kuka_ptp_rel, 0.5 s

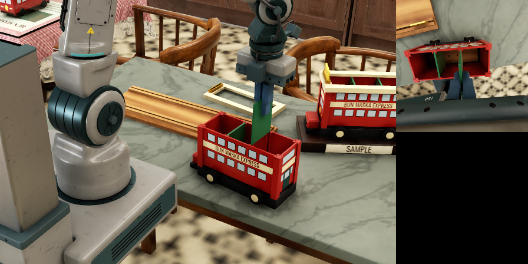R joints 6 6 -39 127 5 48 -41, 320 -241 204, 1 0 -100, -13 -99 0, 3. Torso joints 505. Base. Camera -647 -651 774, 74 43 -52, 51 -86 1

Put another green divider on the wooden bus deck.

PTP_REL {A1 0.34, A2 0.84, A3 0.10, A4 0.56, A5 0.82, A6 -1.18, A7 -0.84}
GRIP(0.3)
